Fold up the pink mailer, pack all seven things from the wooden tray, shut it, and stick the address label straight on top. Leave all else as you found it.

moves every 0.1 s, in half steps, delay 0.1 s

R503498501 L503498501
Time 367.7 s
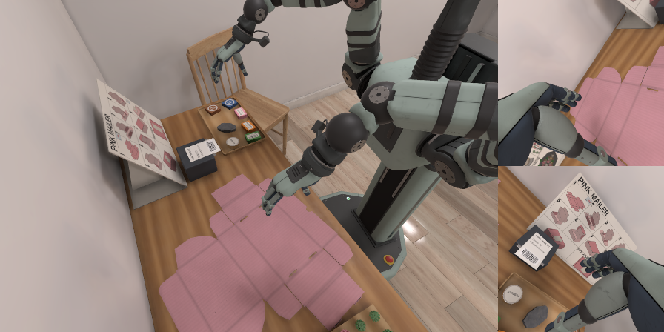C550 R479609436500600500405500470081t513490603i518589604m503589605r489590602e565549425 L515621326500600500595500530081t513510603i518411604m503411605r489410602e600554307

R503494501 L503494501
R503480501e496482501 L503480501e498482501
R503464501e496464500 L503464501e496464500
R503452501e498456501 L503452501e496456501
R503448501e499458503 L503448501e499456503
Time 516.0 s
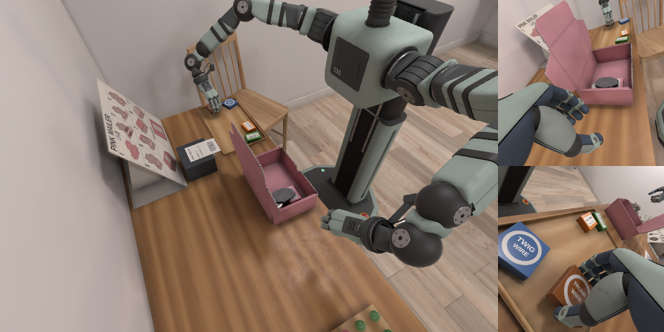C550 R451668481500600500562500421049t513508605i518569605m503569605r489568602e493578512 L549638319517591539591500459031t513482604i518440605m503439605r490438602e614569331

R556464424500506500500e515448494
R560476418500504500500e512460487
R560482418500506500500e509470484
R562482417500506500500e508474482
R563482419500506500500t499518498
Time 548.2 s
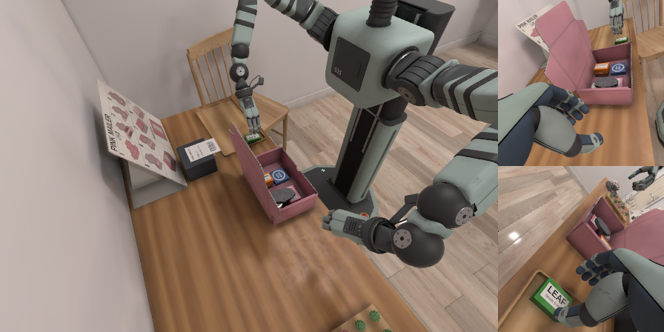C550 R495665436500600501533500406053t513507605i517572606m504572606r489573602e497561497 L549638319517591539591500459031t513482604i518440605m503439605r490438602e614569331

R501540502
R500532504
R498518512
R495506521
R494500524
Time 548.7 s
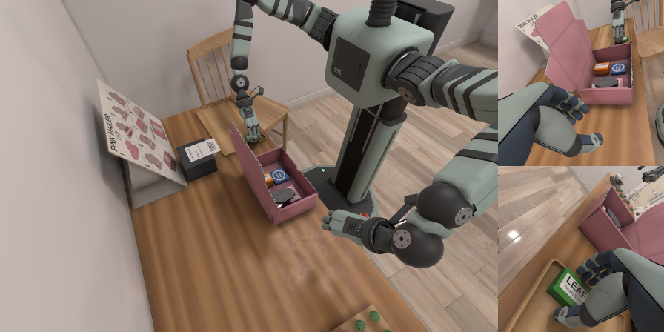C550 R494674438500600500533500405053t513507605i517572606m504572606r489573602e495566497 L549638319517591539591500459031t513482604i518440605m503439605r490438602e614569331

R494500524
R496508517
R498514512
R500512506
R501504504
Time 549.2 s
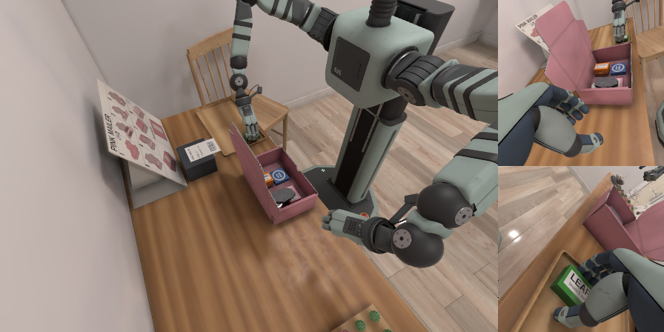C550 R493676442500600500533500405053t513507605i517572605m504572606r489573602e494568499 L549638319517591539591500459031t513482604i518440605m503439605r490438602e614569331

hold
Rt500502500i500499500m500498500r500499500
Rt500505500i500495500m500495500r500495500
Rt500509500i500492500m500491500r500492500
Rt500511500i500490500m500489500r500489500
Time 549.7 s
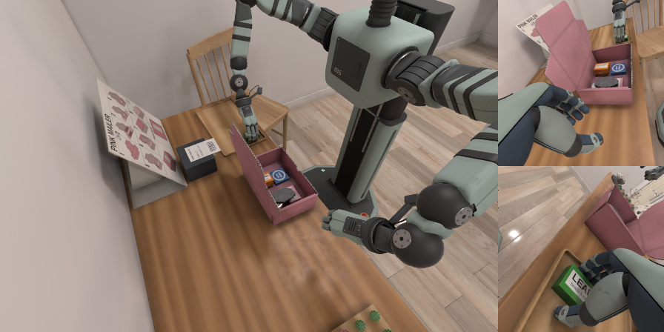C550 R493676442500600500533500405041t513512605i517566606m504566606r489567602e494568499 L549638319517591539591500459031t513482604i518440605m503439605r490438602e614569331

Rt500504500i500495500m500494500r500495500
Rt500498500m500499500r500495500
Rt500506499i500497499m500498499r500495500
Rt501514498i500494499m500496499
Rt501519496i500491498m500495498r500497499
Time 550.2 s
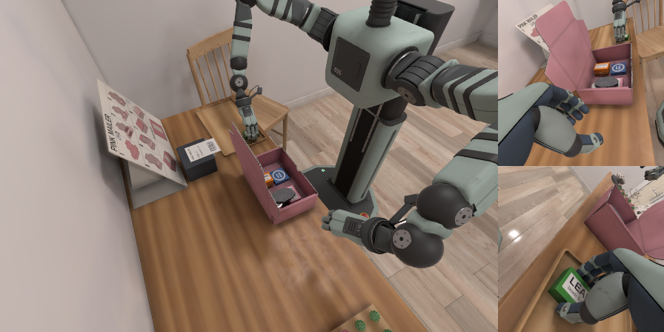C550 R493676442500600500533500405036t513514605i517563605m504563606r489561603e494568499 L549638319517591539591500459031t513482604i518440605m503439605r490438602e614569331

Rr500497499
Rt500518496i500489498m500493498
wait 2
R500466500i500490498m500494499
R502432493
R506424467500498500500
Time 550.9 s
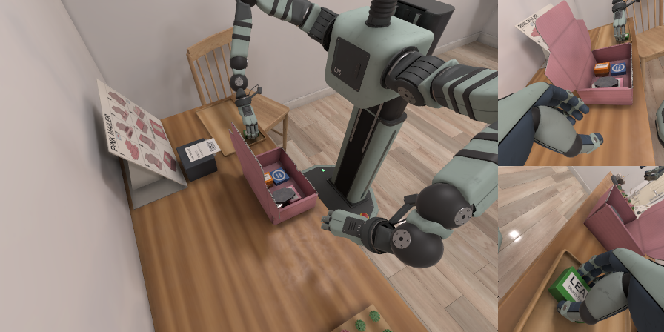C550 R492671442500600500533500405035t513515604i517562605m503562605r489561602e497563500 L549638319517591539591500459031t513482604i518440605m503439605r490438602e614569331

R510434438500496500500
R513446418500496500500
R518456409500494500500
R530466408500494500500
R542476410500494500500e507500437
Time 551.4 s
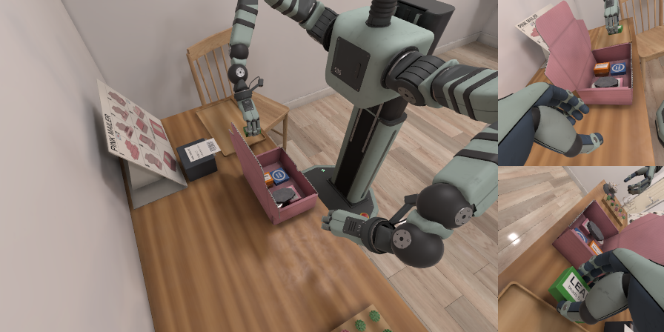C550 R496656422500600500537500407035t513515604i517562605m503562606r489561602e501555487 L549638319517591539591500459031t513482604i518440605m503439605r490438602e614569331

R555488410
R564498410498496501500t499518496r501497499
R571502407498494501500
R569504408498494501500
R554522425500496500500
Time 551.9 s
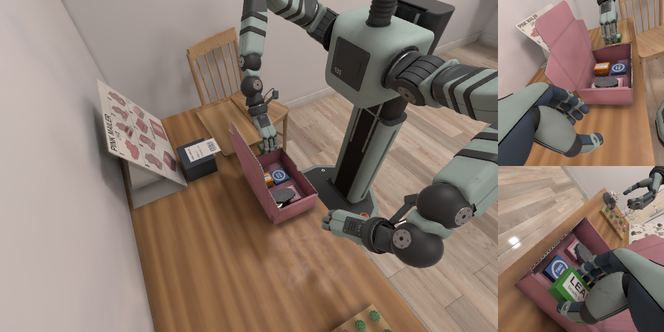C550 R514655394500600500542500409035t513515604i518562605m503562606r490561602e506558466 L549638319517591539591500459031t513482604i518440605m503439605r490438602e614568331

R541542445499496498500
R520558475
R504566499
R498556507
R498538505t499514498i500493499m500496499r500498500
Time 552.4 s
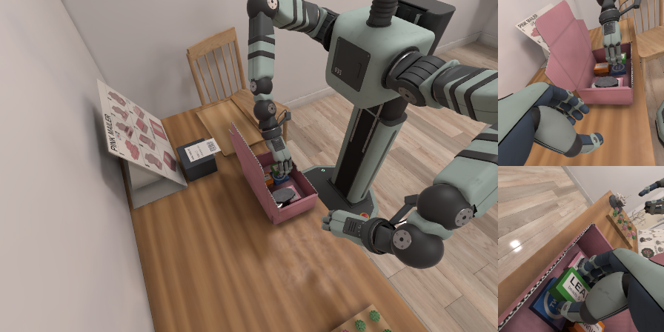C550 R519670386501600500543500410035t513515604i518562605m503562606r490561602e505569456 L549638319517591539591500459031t513482604i518440605m503439605r490438602e614568331

R499518503t500505500i500498500m500498500r500499500
Rt500499500i500501500m500501500r500501500
hold
Ri500501500m500501500r500501500
Rt500500499i500501500m500501500r500501500
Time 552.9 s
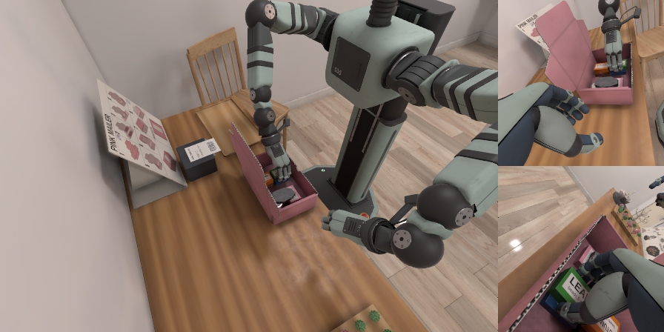C550 R518672386501600500543500410039t513512605i518564605m503563606r490563602e505571455 L549638319517591539591500459031t513482604i518440605m503439605r490438602e614568331

Rt500498500i500503500m500503500r500503500
Rt500496500i500504500m500504500r500504500
hold
Rt500499500m500503500r500504500
hold
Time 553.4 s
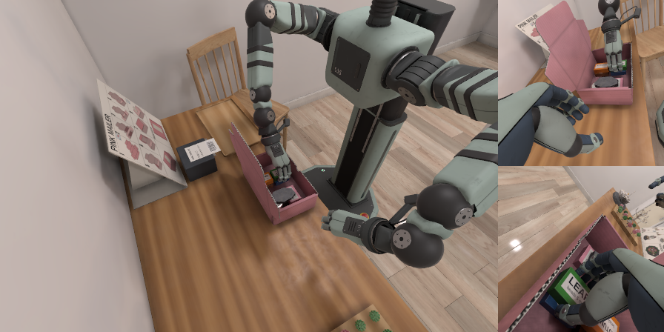C550 R518672386500600500543500410046t513509605i518568605m503568606r490567602e505571455 L549638319517591539591500459031t513482604i518440605m503439605r490438602e614568331

hold
R501464504
R501426502t500503500i500498500m500497499r500498500
R497402503499506498500t500504500m500498499r500497500
R494400507500512494500t500510499i500495499m500497499e507446545
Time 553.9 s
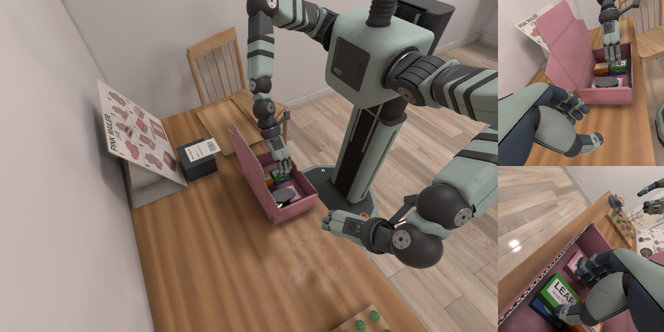C550 R518659386501600500542500409043t513511604i518567605m503567605r490567602e507562459 L549638319517591539591500459031t513482604i518440605m503439605r490438602e614568331

R489414504499520487500t500501500i500499500m501500500
R488438503497528482500t500499500m500499500
R489450500496532480500
R491454499498532479500
R491456499498532479500
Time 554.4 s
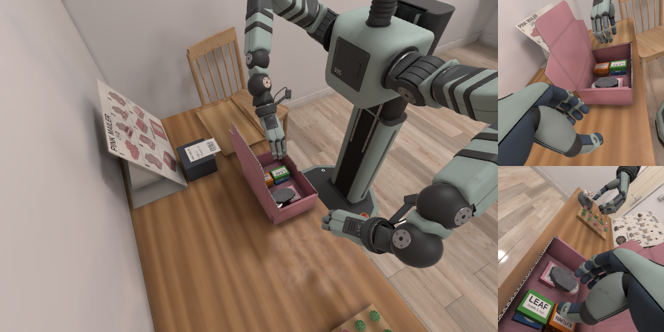C550 R515640386518598495514493401040t513513604i518566605m503566605r490566602e506555470 L549638319517591539591500459031t513482604i518440605m503439605r490438602e614569331

R490458502497532482500
R488456507495532483500
R485456510495532481500
R483456511493532481500
R484456508493530483500
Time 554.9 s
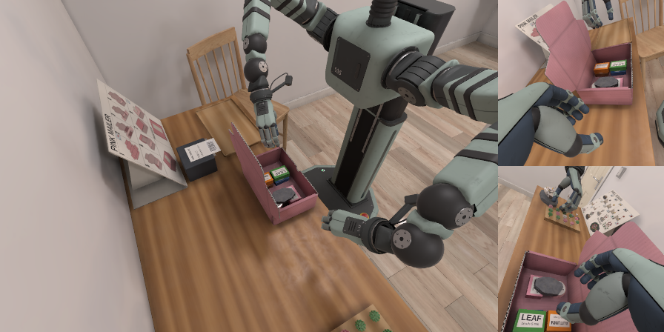C550 R512630387531594484485488402040t513513604i518566605m503566605r490566602e505552481 L549638319517591539591500459031t513482604i518440605m503439605r490438602e614569331

R481456507492530484500
R478458509489532483500
R478462511487532484500
R481462512488532485500
R482462514486532486500
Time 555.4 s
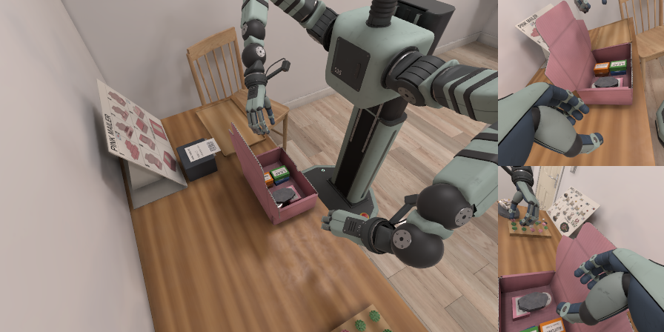C550 R507619388537586465454484412040t513513604i518566605m503566605r490566602e505550491 L549638319517591539591500459031t513482604i518440605m503439605r490438602e614569331

R482464514486532486500
R480466514485532489500
R478468515483530490500
R478468515483532490500
R478466515485532489500
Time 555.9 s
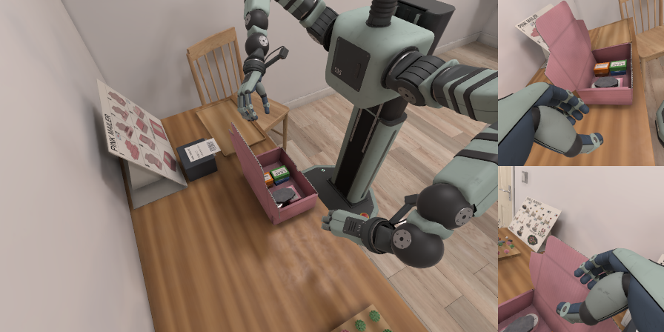C550 R501609391532575442429479433040t513513604i518566605m503566605r490566602e506549500 L549638319517591539591500459031t513482604i518440605m503439605r490438602e614569331

R479466513484532487500
R479466513483530490500
R480472510486526491500
R486478508491520493500
R493486505494512496500
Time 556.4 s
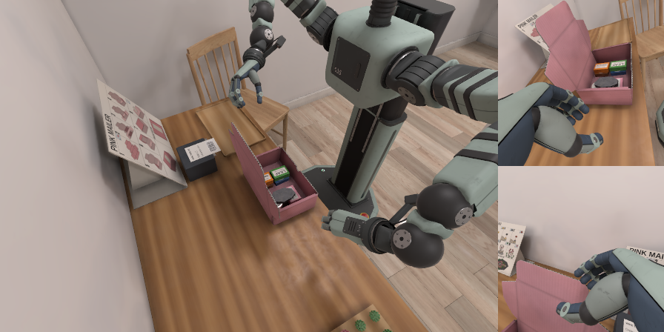C550 R495601392522564426413479456040t513513604i518566605m503566605r490566602e508547503 L549638319517591539591500459031t513482604i518440605m503439605r490438602e614569331

hold
hold
R501500504
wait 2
B498502500
B490508500
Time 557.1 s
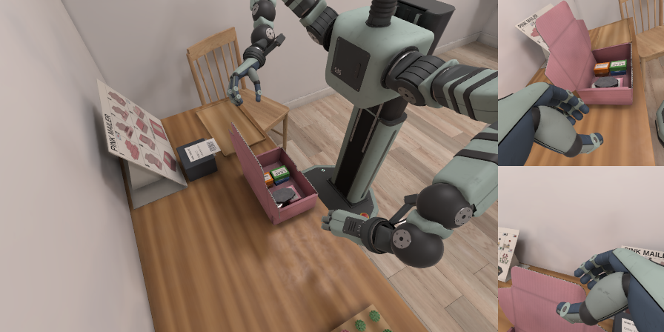C550 R494601392521563425412479458040t513513604i518566605m503566605r490566602e509547503 L549638319517591539591500459031t513482604i518440605m503439605r490438602e614569330

B479516499
B469524499
B461530499
B455535499
B452538498
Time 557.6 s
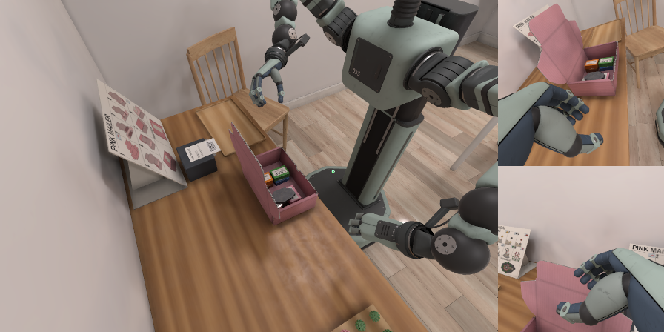C550 R516600389521563425412479458040t513513604i518566605m503566605r490566602e531546499 L570638315517591538591500458031t513482604i518440605m503439605r490438602e636568326

B451538498
B454536498
B458533499
B465527499
B474520499
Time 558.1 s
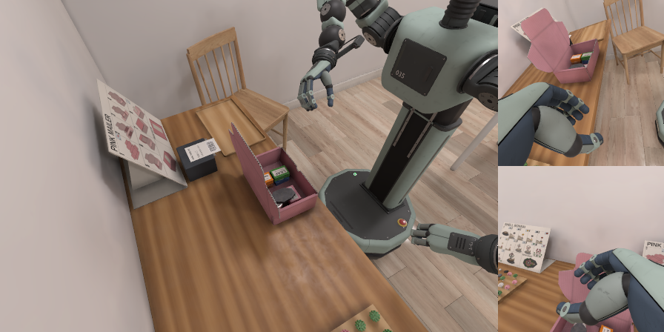C550 R546600383520563425411479459040t513513604i518566605m503566605r490566602e560547493 L600638309517591539591501458031t513482604i518440605m503439605r490438602e664569320

B485512499
hold
hold
hold
hold
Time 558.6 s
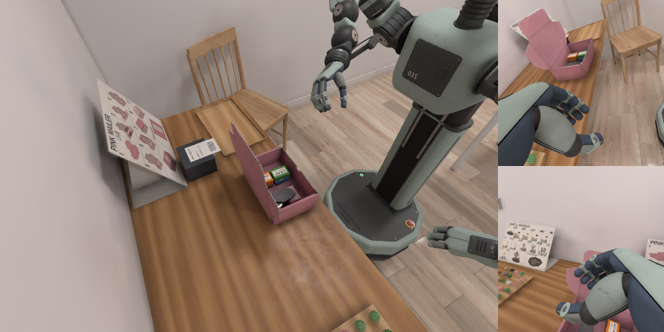C550 R549601382520563425411480459040t513513604i518566605m503566605r490566602e565547493 L602638308518591538591500458031t513482604i518440605m503439605r490438602e668569319

hold
hold
hold
hold
R476498499 L477504518502490499500t500501500i500499500m500499500
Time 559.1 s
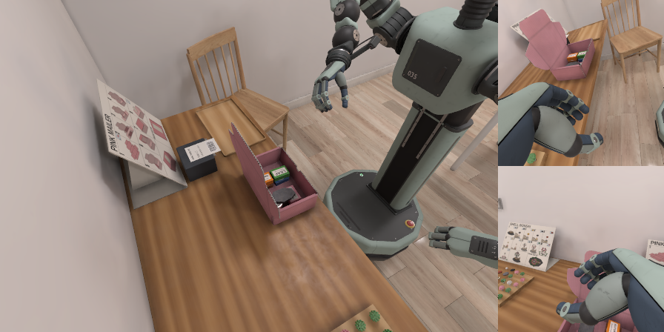C550 R549601382520563425411479459040t513513604i518566605m503566605r490566602e565547492 L603638308517591539591500459031t513482604i518439605m503439605r490438602e669569319

R456496492 L455512533506480500500t500504500i500495500m500496500r500496500
R437498488499500503500 L437516542508472499500t500508500i500492500m500492500r500493500
R421500486 L424518547508466499500t500510500i500490500m500490500r500490500
R414502483 L419518551511464500500t500511500i500489500m500489500r500489500
R413502481498500501500 L418518554511462500500t500512500i500489500m500489500r500489500
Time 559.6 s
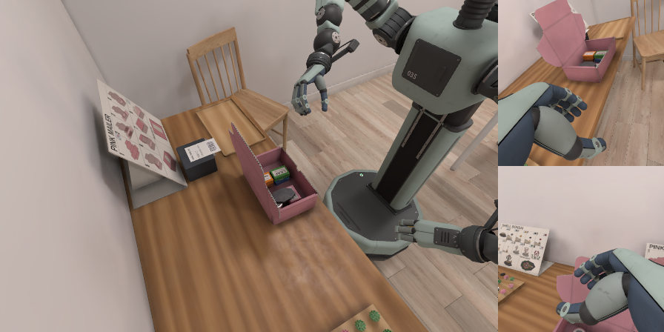C550 R530601377520563425411478459040t513513604i518566605m503566605r490566602e560552489 L583643320506586550599501486055t512494604i518427605m503427605r490426602e667576316

R416502484 L421518555511462500500t500510500i500491500m500491500r500491500
R417500486499500503500 L421518557511462500500r500494500
R418500483 L419518556509462501500
R422502481499500503500 L415518553509462501500i500499500
R419504480 L415520553511462500500
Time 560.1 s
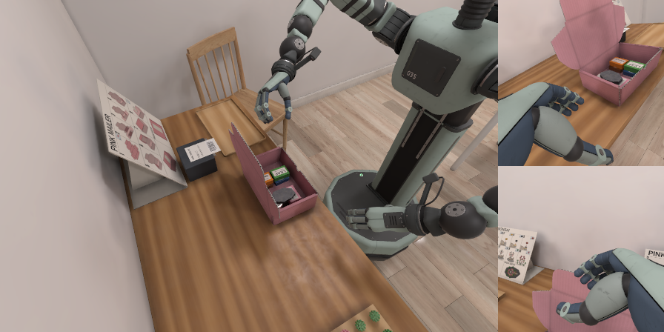C550 R509601372519563425412477459040t513513604i518566605m503566605r490566602e555560480 L563648333490582556598500517070t512502604i518420605m503419605r490419602e657579316

R417506481496500501500 L418520554511462500500
R422510483497500503500 L419522556511464500500
R433514488 L417526556509466501500
R461528494497502503500 L427536555506474500500
R487542501497502503500 L442544549503486501500e428532524
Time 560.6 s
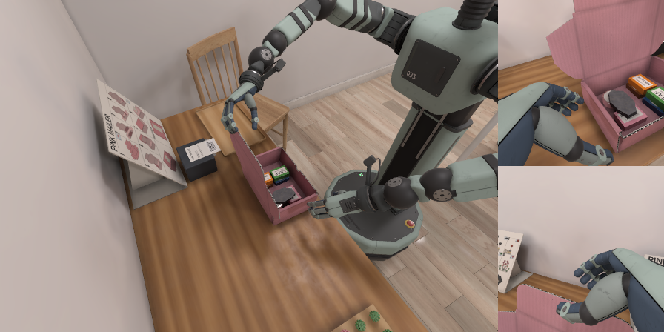C550 R490606368518562424413474459040t513513604i518566605m503566605r490566602e551572468 L540655347473577558588496547070t512502604i518419605m503419605r490419602e637582320

R500546504498500505500 L466542533501494502500e450540515
R505540507498500505500 L488536513e473530508
R506522504 L501520504
hold
R500500500
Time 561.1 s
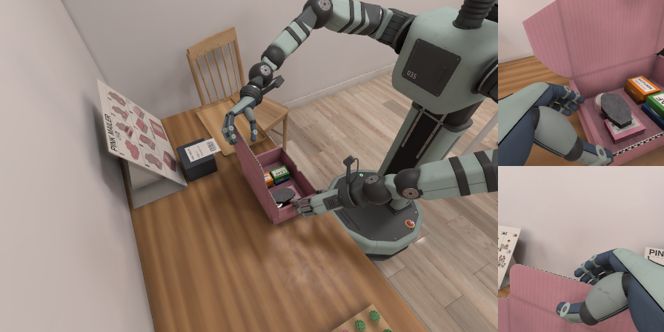C550 R491614368516561423413471459040t513513604i518566605m503566605r490566602e549576468 L535661352469576557587498549071t513502604i520418605m503419605r490419602e631588322

Rt500502500i500498500m500499500r500498500 Li497501500
Rt500505500i500495500m500496500r500495500
Rm500496500r500495500 Li496501500
Rt500504500i500495500m500496500r500495500
Rt500504500i500495500m500496500r500495500
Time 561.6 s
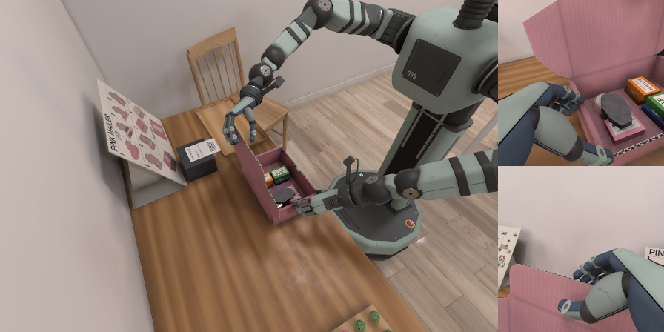C550 R491614368516561423413471459031t513517604i518561605m503562605r490561602e549576468 L535661351469576557587498549071t513502604i519419605m503419605r490419602e631588322

Rt500504500i500495500m500496500r500495500 Li496501500
Rt500504500i500495500m500496500r500495500
Rt500504500i500495500m500496500r500495500
Rt500504500i500495500m500496500r500495500 Li495501500
Rt499504500i500495500m500496500r500494500
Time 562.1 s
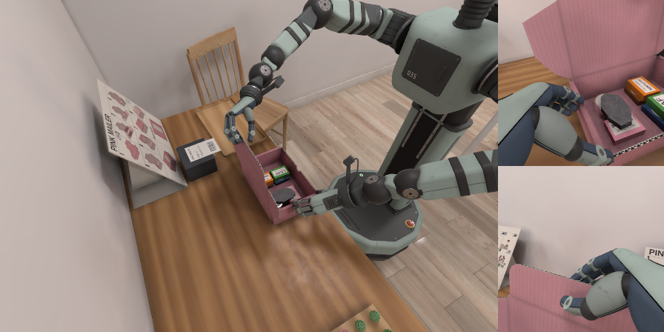C550 R490614368516561423413471459019t513523604i518553605m503555605r490553602e549576468 L535661352469576557587499549070t513502604i519419605m503419605r490419602e631588322

Rt499504500i500495500m500496500r500494500 Lm501499500
Rt500504500i500495500m500496500r500494500
Rt500505500i500494500m500496500r500494500
Rt500505500i500494500m500496500r500494500 Lm502499500
Rt500505500i500494499m500496500 Li495501500
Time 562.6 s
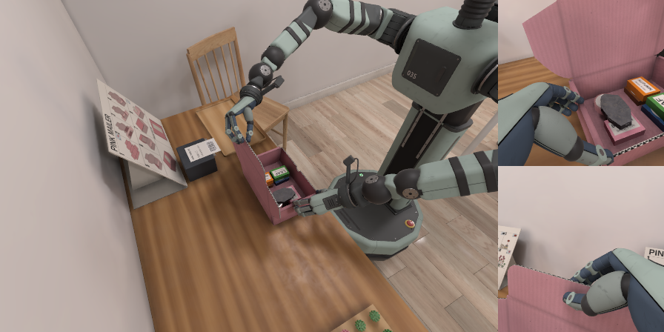C550 R490614368516561423413471459006t513529605i518546606m503549605r490544603e549576468 L535661352469576557587499549071t513502604i518419605m503419605r490419602e631588322

Rt500505500i500496499m500495500
R501500502498500501500t500500499i500498499m500495500
R509502505494500511500t500500499m500495500
R516502509489500521500t500508497i499495498m500500499r500498500 Lt500499500i494501499m502499500
R521504511488500529500t501519494i499489496m500498498r500497500
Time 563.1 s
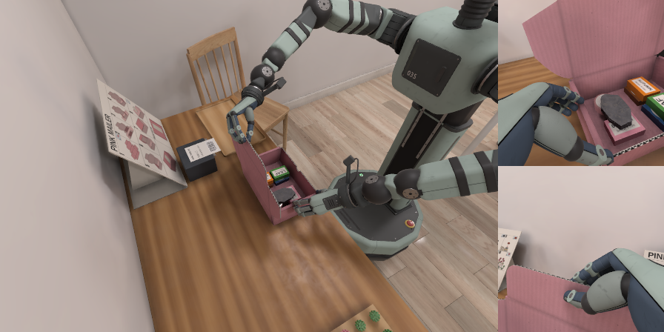C550 R492614369511559420416463461001t513530604i518545606m503543605r490541603e549576471 L535661352469576557587499549071t513502604i518419605m503419605r490419602e631588322

R522506513485500532500t503527489i498483493m501496497
R524506512483500533500t503526487i498480490m501495497 L504514500
R524506512483500533500t502524488i497478489
R524510512485498534500t501524488e490536508 Lm503499501
R524512512485498534500 Li494502501
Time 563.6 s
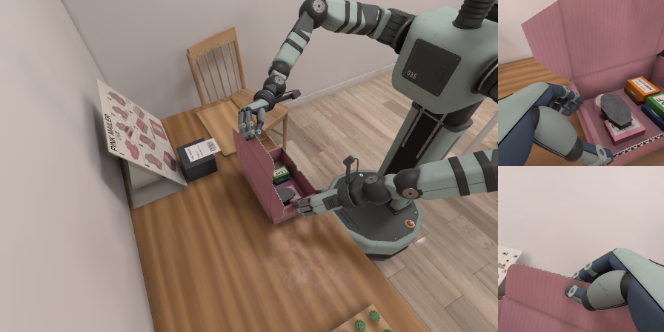C550 R498615372493547412434432469000t515535604i518547606m504543603r490539603e547581476 L535661351469576557587499549070t513502604i518419605m503419605r490419602e631588322

R527516513484500534500t500524488
R526518511483500533500
R523520510484500534500 Lt500501500i493502500
R521522509485500534500
R520526507485500534500t499522489i498478491
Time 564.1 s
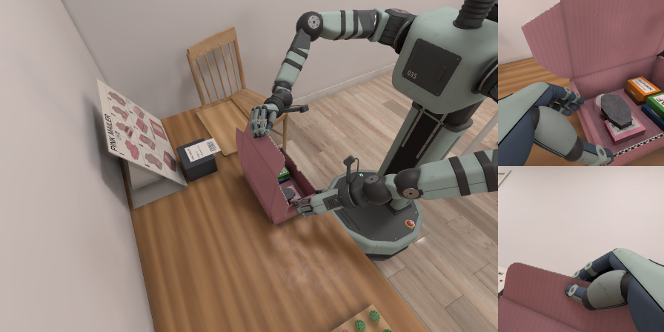C550 R504617375482531407456413480000t515536604i518548607m504543604r490539603e545592474 L535661351469576557587499549071t513502604i518419606m503419606r490419602e631588322

R518528508484500534500 Li493502499
R518530508484498534500t498521489i498475488m500495497 Lm503499500
R519528510485500534500m500494497r501497498e510584481
R519528510485500534500e516588487
R519530510484500534500e526596479 Lt500499500
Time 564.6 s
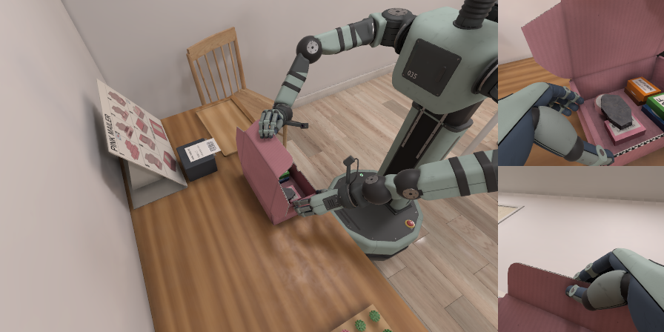C550 R509622377475510404486401494000t515536604i517546606m504544604r490539602e547611469 L535661351469576557587499549071t513503604i518419605m503419605r490419602e631588322

R518540508485498532500r501495497e540610471
R515550505485498527500e563628458
R506544500490500519500e577614439 Lm503499500
R495548498498502507500t499522489i499479489e576584436
R490550495506504498500e547548471
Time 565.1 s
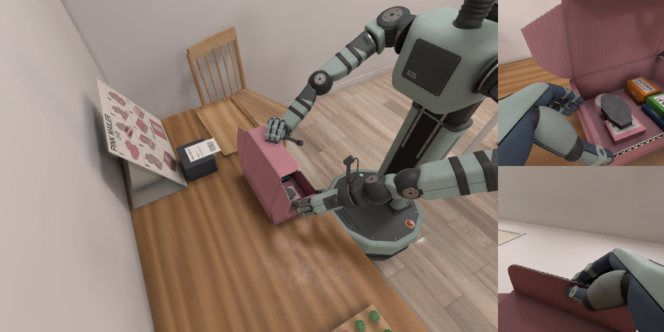C550 R511629378475493403508400505000t513534604i517544606m504544604r489544604e562637457 L535661351469576557587499549070t513502604i518419605m503419605r490419602e631588322

R493538498504500499500i499482492r502489494e517526506
R496516501t503525488i499486493r503485493e503512514
R500500500501496497500t502516494i500492497m500495498r502491496e492500518 Li493503500
R506490500503498492500t501503499i500499499m500499500r501498500e467480543
R513490506506498487500t500499500i500501500m500501500r500501501e451462562
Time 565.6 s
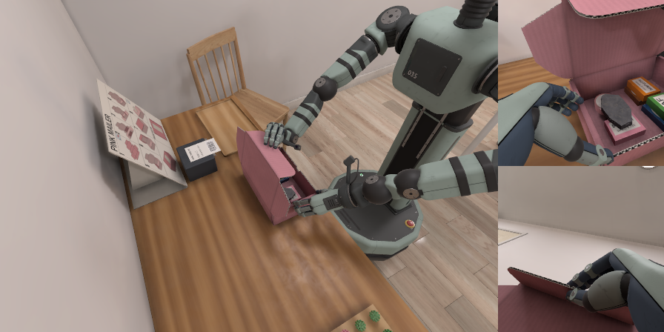C550 R511631378474494404509400504000t511532605i518542605m504545604r489546604e561638462 L535661351469576557587499549070t513502604i518420605m503420605r490419602e630588322

R518490508507498484500i499500499m500502500r500503501e452456564 Lm504498500
R523480510509500484500t500499500i499500499m500502500e455446571
R529470512511500479500t500499500r500502500
R531464518512498476500t500499500i500500499m500501500r500502500
R528464523512498471500t500496500i500505500m500504500r500505500
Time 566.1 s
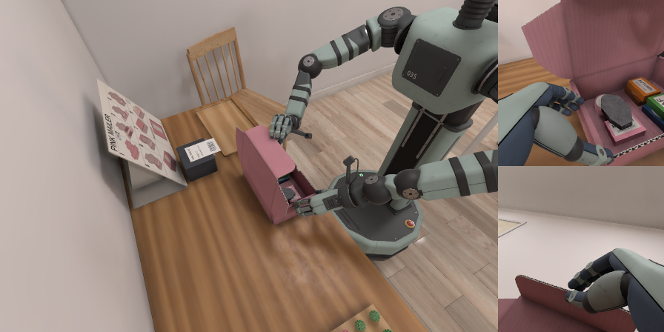C550 R518624382475508404488401495003t511530605i517544604m504548605r488550605e549623482 L535661351468576557587499549070t513502604i518419605m503419605r490419602e631588322

R518468529513500467500t501493500i500510501m500508500r501508499
R493484543509500464500t502490500i500513501m500512500r501509498
R471502557506502465500t502489500i500513501m499512501r501512498
R458512564501504465500t501490500i501511500m499510500r500507498 Li493502500m503498500
R456514563501504463500m499505500 L506510500
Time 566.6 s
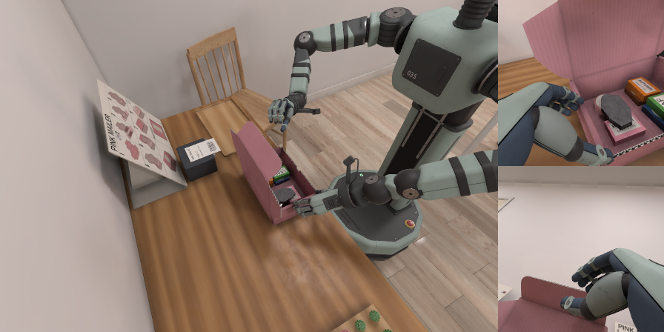C550 R514623394477520405459409490031t512518605i517560606m503562605r489563603e548612499 L535661351469576557587499549070t513502604i518419605m503419605r490419602e631588322

R454514563501504463500t500497500r500501499 L510488483
R454514563501506465500i500501500 L518464463t500498500i497502500m502501500r500501500
R458514562501506465500e516486552 L521448438t500494500i503504500m499506500r500505500
R460512561501504465500e516484545 L525452421t500491500i504507500m499509500r500508500
R456512556503504464500e516484541 L519458413501502502500t500489500i503509500m499511500r500510500
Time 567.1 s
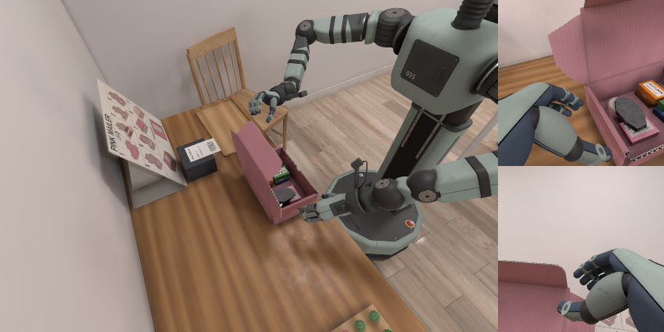C550 R501627412482529406428431492036t512515605i518563605m503564605r489564602e552608514 L539652337471576558587497549058t513495604i517425605m504425605r490425602e638583320

R450512548506502465500e512480530 L504462417503502507500t500489500i501510500m499512500r500511500
R447516534510498466500 L472462436507502517500t500498500i500501500m499500500r500505500
R449514518513494467500 L445458459510502526500t500489499i500506500m500503500r500505500
R449514501516490470500 L432460475511502532500t500499500i500502500m500502500r500502500
R445512487518486474500 L432462480511500532500t500497500i500505500m500505500r500504500
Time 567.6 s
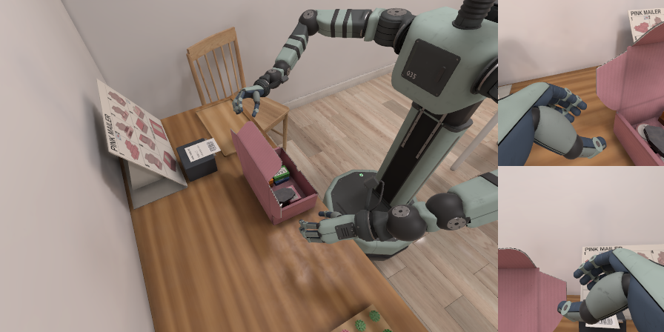C550 R487632418498543410412457482036t512515605i518563605m503564605r489564602e553601517 L527641323457564564587511547039t513485604i517434606m503433605r490434602e636588320

R446512478520484475500 L441468482509500529500i500501500m500501500
R449514475520484475500 L455476483507500523500t500488498i500507499m500503499
R456512476518486480500 L477486490505500513500t499500500i500502500m500502500
R467510483515488483500 Lt500495500i500504500m500503500
R484502491 Lt500505501i500498500m500501500
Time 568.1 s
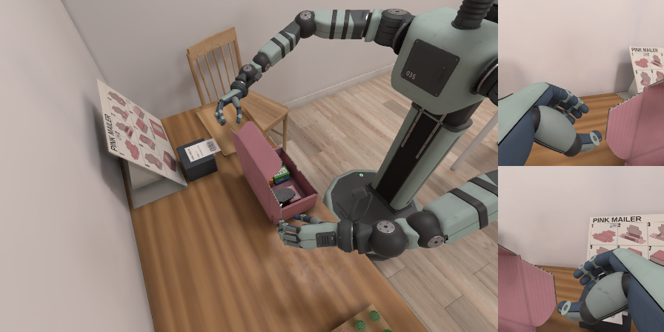C550 R475636412519554418409479465036t512515605i518563605m503564605r489564602e547598500 L518636320450555567586520548031t513481604i517439605m503436605r490436602e629596323

L503496503
Lt500504500
R503500501
hold
hold
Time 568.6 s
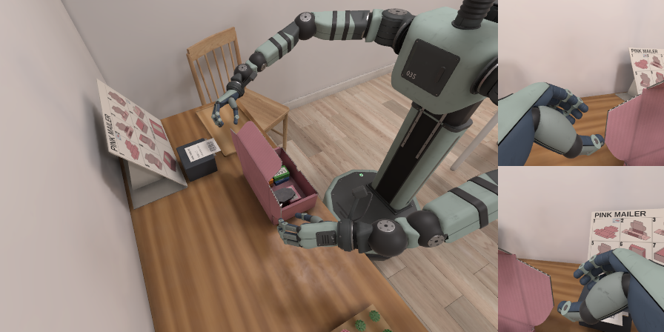C550 R475636412519554418409479465036t512515605i518563605m503564605r489564602e546598499 L518636321450555567585520548036t513485604i517436605m503436605r490436602e629596323

R504498499 L504500500
R506498498 L507500502
L507498502
hold
hold
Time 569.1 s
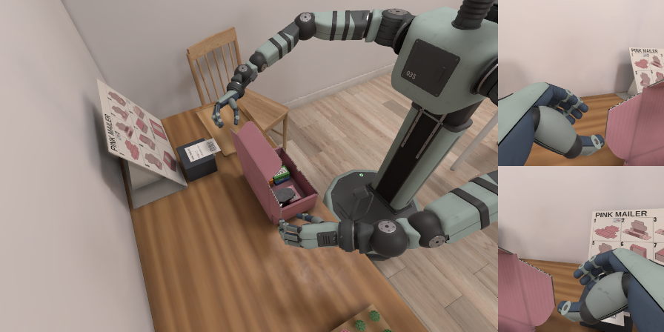C550 R475636412519554418409479465036t512515605i518563605m503564605r489564602e546598499 L519636320450555567585520548036t513485604i517436605m503436605r490436602e629596322

R510500481501500497500t500502500i500499500m500499500r500499500 L492500518499500498500t500499500i500501500r500501500
R518500458502500495500m501500500r500497500 L482500537501500497500i501500500r500503500
R521498449t501506499i500497500m500499500 L479500545503498497500t500495500i500502500m500501500
R521498451503500497500t500501500i500499500m500499500r500499500 L479498540502498495500t500499500i500501500r500501500
R520498458503500497500t500501500r500499500 L481498540m500500501r500501500
